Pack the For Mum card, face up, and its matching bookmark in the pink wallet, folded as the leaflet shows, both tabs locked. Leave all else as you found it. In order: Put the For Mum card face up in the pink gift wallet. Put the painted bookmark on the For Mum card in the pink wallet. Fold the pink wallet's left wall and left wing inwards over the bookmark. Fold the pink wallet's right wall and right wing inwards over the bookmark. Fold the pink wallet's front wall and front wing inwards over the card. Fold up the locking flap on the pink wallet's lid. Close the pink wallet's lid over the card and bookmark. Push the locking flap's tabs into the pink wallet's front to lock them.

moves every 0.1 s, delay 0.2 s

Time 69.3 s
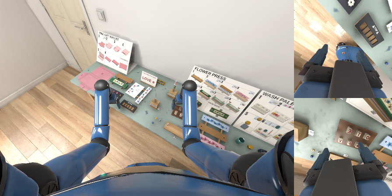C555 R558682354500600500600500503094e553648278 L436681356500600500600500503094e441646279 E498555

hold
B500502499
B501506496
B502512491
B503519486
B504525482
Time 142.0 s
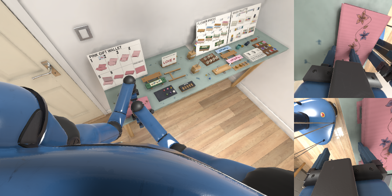C561 R485711317500600498469502595094e535648255 L473706354505599487530486406046e454649284 E513561

L500502499
R500500500 L500503500
R500500502 L500504499
R499499503 L500505499
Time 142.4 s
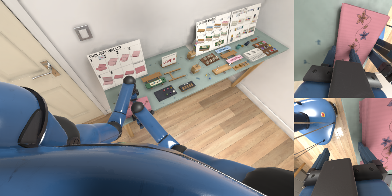C561 R485711316500600498469502595094e535648255 L473707354505599487530486406046e454649284 E513561

R499500504
R499500504 L500506499
R498501504 L500507499
R498501505
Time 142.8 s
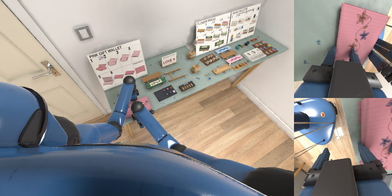C561 R485711317501600498469502595093e534648256 L473707354505599486530486406046e454649285 E513561

L500508499
R499502504
hold
hold
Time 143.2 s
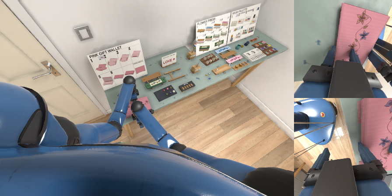C561 R485711318501600498469502595093e534648257 L473707355505599486530485406046e454649285 E513561

R501495496 L500502500501500500505
R504489489 L500496501501500500516
R505483487 L499487502504500502500
R506478489 L497478503508500503534
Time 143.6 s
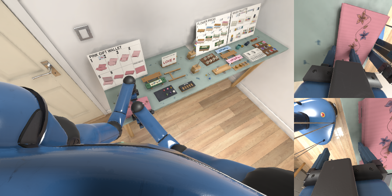C561 R486709314500600498469502595094e536649253 L473706354505599486530485406046e454649283 E513561

R518479497 L486475500512500503500
R532483507 L472475496513500504509
R538490513 L463484492508500503500
R539496517 L459493489503500501505
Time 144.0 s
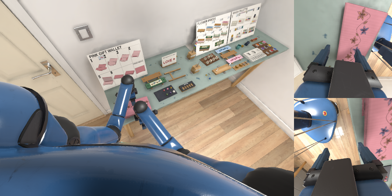C561 R496699315500600498469502595094e540650251 L465695354499600504531504405084e452651276 E513561

R539499519 L457498488
R539500518 L457500487500500501504
R539500517 L457501485
R536499516 L460500486
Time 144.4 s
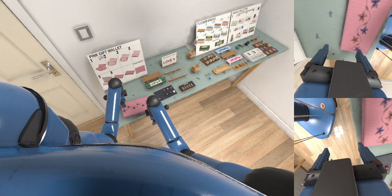C561 R512699321500600498469502595094e545650250 L448694349499600505531505405093e448652267 E513561

R522499510 L475500491
hold
hold
hold
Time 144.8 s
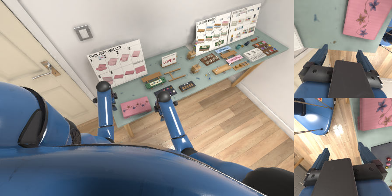C561 R522698326500600498469502595094e546650252 L437694345499600505531506405093e447652264 E513561

hold
R500500499
hold
hold
hold
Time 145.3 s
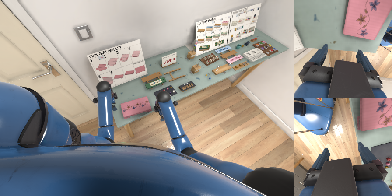C561 R522699326501600498469502595094e546650252 L437694345498600505531505405093e447652264 E513561

hold
hold
hold
hold
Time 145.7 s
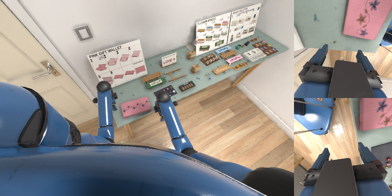C561 R522699326501600498469502595094e546650252 L437694345498600505531505405093e447652264 E513561

hold
hold
hold
hold
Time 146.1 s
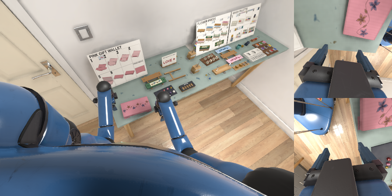C561 R521699326501600498469502595094e546650252 L437694345498600505531505405093e447652264 E513561

done
